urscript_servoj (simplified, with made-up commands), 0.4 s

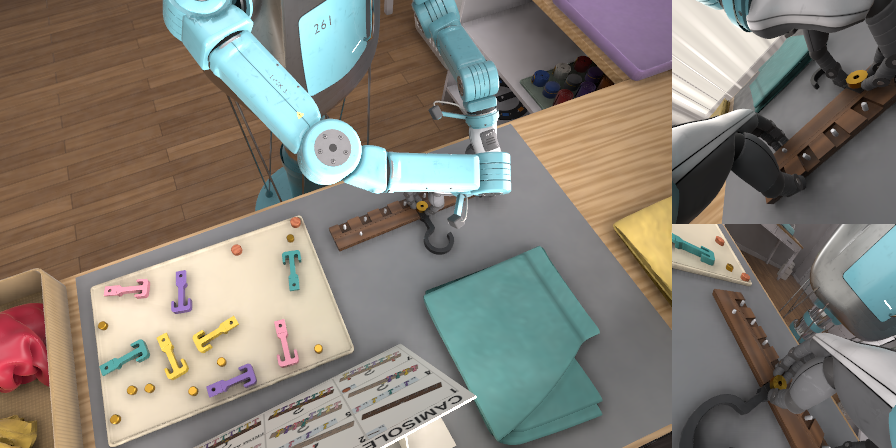R joints 67 8 -78 53 90 -103 -132, 433 -93 32, 0 0 -100, -100 6 0, 17, tips 15 30 124, 24 62 125, 6 62 125. L joints 28 13 -41 96 15 -68 16, 487 43 17, 0 0 -100, -88 47 0, 50, tips 16 -15 124, 21 -79 125, 4 -80 125. Torso joints 319. Base. Camera 651 -587 880, -34 35 -87, 77 63 -5
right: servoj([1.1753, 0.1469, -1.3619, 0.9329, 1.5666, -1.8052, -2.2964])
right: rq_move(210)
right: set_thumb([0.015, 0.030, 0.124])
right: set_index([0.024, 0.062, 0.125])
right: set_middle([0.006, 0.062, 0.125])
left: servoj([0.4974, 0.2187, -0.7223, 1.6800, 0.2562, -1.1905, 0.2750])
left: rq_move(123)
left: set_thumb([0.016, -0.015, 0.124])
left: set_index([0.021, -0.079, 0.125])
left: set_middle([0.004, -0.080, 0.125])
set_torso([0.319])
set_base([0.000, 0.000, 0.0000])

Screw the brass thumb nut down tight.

right: servoj([1.1062, 0.2891, -1.2636, 1.0837, 1.6385, -1.6212, -1.9035])
right: rq_move(252)
right: set_thumb([0.018, 0.055, 0.114])
right: set_index([0.022, 0.050, 0.121])
right: set_middle([0.005, 0.050, 0.119])
left: servoj([0.4968, 0.2178, -0.7232, 1.6744, 0.2558, -1.1869, 0.2739])
left: rq_move(162)
left: set_thumb([0.018, -0.050, 0.115])
left: set_index([0.021, -0.056, 0.121])
left: set_middle([0.004, -0.068, 0.122])
set_torso([0.321])
